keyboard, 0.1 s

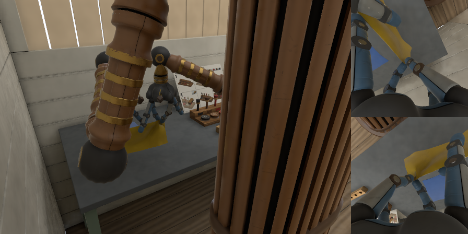R -64 450 926, 0 100 0, -72 0 70, 0, tips 0 3 175, 123 0 175, 1 23 175, -123 0 175. L -244 450 821, 0 100 0, 64 0 -77, 0, tips 0 -4 177, 128 0 172, 0 -24 175, -55 0 179. Base. Camera 640, -1 42 91, 100 1 0

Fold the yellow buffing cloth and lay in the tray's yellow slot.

B 0 -1 0.0
